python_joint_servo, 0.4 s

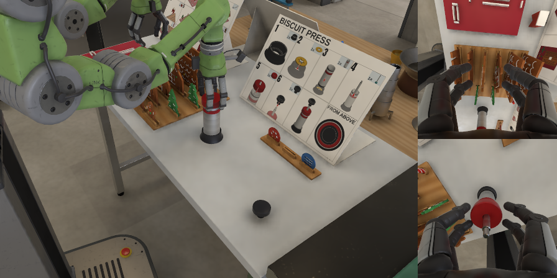R joints -30 -6 61 49 133 130 -97, 469 31 141, 0 0 -100, -16 -99 0, 59, tips 19 -37 147, 18 37 147, -18 37 147, -18 -37 146. L joints 31 -28 76 65 60 -147 -136, 397 383 184, 0 0 -100, 97 26 0, 57, tips 19 37 147, 18 -36 146, -18 -36 147, -18 37 146. Torso joints 823. Base. Camera 116 -767 735, 30 70 -65, 92 -40 0
right.servo_j([-0.531, -0.097, 1.059, 0.850, 2.322, 2.270, -1.702])
right.gripper.move(0.059)
right.move_thumb(0.019, -0.037, 0.147)
right.move_index(0.018, 0.037, 0.147)
right.move_middle(-0.018, 0.037, 0.147)
right.move_ring(-0.018, -0.037, 0.146)
left.servo_j([0.533, -0.494, 1.322, 1.134, 1.038, -2.563, -2.375])
left.gripper.move(0.057)
left.move_thumb(0.019, 0.037, 0.147)
left.move_index(0.018, -0.036, 0.146)
left.move_middle(-0.018, -0.036, 0.147)
left.move_ring(-0.018, 0.037, 0.146)
torso.move(0.823)
base.move(0.000, 0.000, 0.000)

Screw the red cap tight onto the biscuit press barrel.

right.servo_j([-0.534, -0.091, 1.052, 0.849, 2.324, 2.266, -1.692])
right.move_thumb(0.018, -0.037, 0.147)
left.move_thumb(0.018, 0.037, 0.146)
left.move_index(0.018, -0.037, 0.146)
left.move_ring(-0.018, 0.037, 0.147)
